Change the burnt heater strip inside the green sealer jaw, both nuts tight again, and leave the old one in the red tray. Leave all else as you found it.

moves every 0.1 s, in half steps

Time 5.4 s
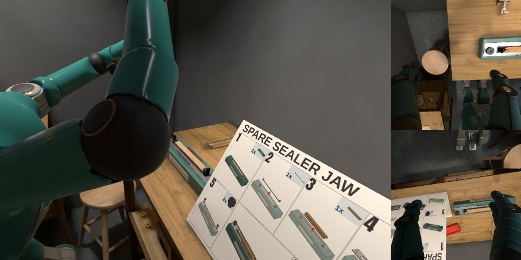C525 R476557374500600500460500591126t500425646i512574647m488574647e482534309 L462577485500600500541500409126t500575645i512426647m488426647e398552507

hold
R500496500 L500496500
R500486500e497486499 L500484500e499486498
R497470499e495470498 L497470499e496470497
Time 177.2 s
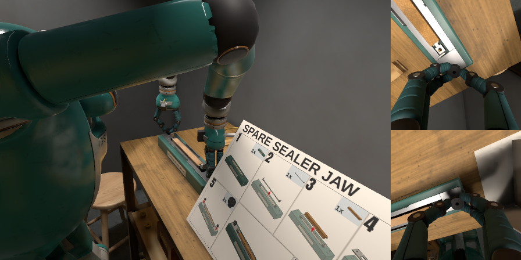C525 R515605399501600500519500402013t500485644i512515645m488515645e508505336 L476604468501600501401501514013t500515644i512483646m488487645e417538513

R501498497500500500500
R499496498t500525486i500480491m500480491 Lt500475487i500523490m500519491
R499492498t500509497i500493498m500493498 L499490494t500491497i500508498m500507498
R499486498500492500500t500499500i500501500m500501500 L498486492498492501500t500501500i500499500m500499500
R499486498500452500500t500498500i500502500m500502500 L501486493500450500500t500502500i500498500m500498500
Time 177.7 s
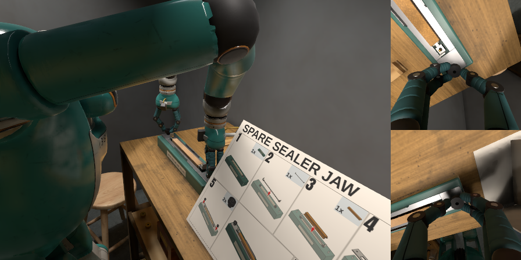C525 R515604398500600500520500402015t500483645i512516646m488516646e508505336 L476604467500600500401500513015t500516645i512482647m488486646e417538513

R497488499500408500500t500497499i500503499m500503499e503506488 L502488495500406500500t500502499i500497499m500497499
R497498499500388500500t500497499i500503499m500503499e504514489 L501496497500384500500t500502499i500496499m500496499
R499504498498386501500t500497500 L502504499498380501500t500505500i500496500m500493500
R499504498498386501500e507518488 L502502499500380500500t500505501m500494501
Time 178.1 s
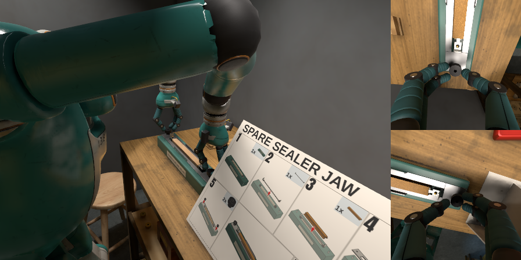C525 R515603398501600500582499443022t500480644i512520645m488520645e509507333 L476602466500600500421500439022t500520644i512478646m488482645e417539512

R499502498500384500500i500502500m500502500 L500502500500380500500t500504501m500495501e503502501
R499498498501384502500t500498501i500502501m500502501 L500500500500380500500t500503501m500497501
R501498497500384500500t500497501i500503501m500502501e502512490 L502498499499380498500
R502500499500386500500t500497501m500502501 L502498499499380498500
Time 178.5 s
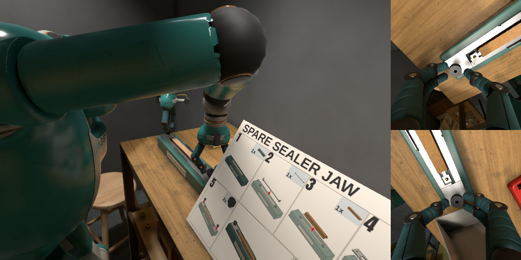C525 R515603398500600500597500525027t500478645i512522646m488522646e510511331 L476602466500600500498500400029t500524645i512477646m488477646e417540512

R500500500500386500500 L503498501500380500500
R501502497500384500500e505512493 L501502502500380500500
R502498499500392500500t500499500 L502500504500388500500
R502498499500432500500m500501500 L501500502500428500500
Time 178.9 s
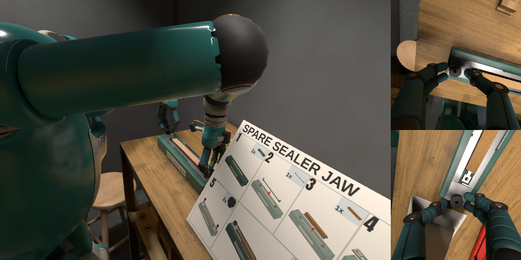C525 R515603397500600500546500589029t500476645i512523646m488523646e511514329 L477602466500600500576500435030t500524645i512477646m488477646e417542512

R500498500499476498500
hold
R500500500500500500500
hold
